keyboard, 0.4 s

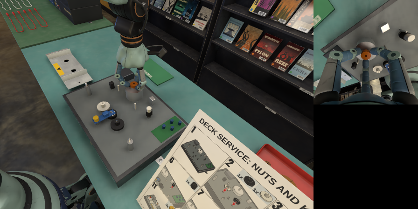R -54 385 435, 0 100 1, -37 1 -93, 27, tips 0 -21 145, 18 11 146, -20 11 146. Base. Camera 1295, 5 75 66, 100 -6 0

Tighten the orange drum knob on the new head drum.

> r2 q10 z5 thumb 0 -3 1 index 1 1 0 middle -1 1 1
